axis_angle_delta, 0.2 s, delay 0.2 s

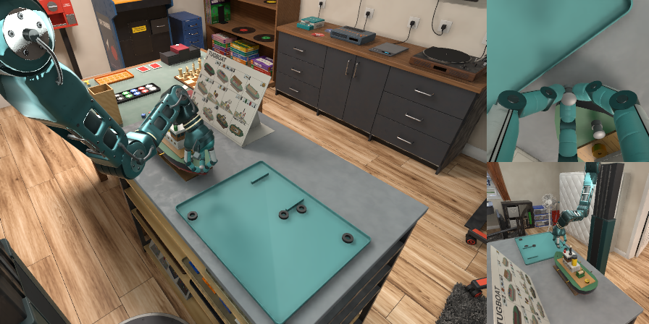R 457 146 942, 1 3 -100, -36 93 2, 8, tips 0 -13 152, 13 7 152, -9 5 151. Base. Camera 42 -527 1586, 52 58 -63, 75 -67 0

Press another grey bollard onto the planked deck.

position: 5.6 7.7 1.9; rotation: 0.02 -0.01 1.00 24.4; gripper: 0.0; thumb: 0.0 0.9 -0.5; index: -1.5 -0.6 -0.8; middle: 1.1 -0.6 -0.7
base: 0.0 0.0 0.0
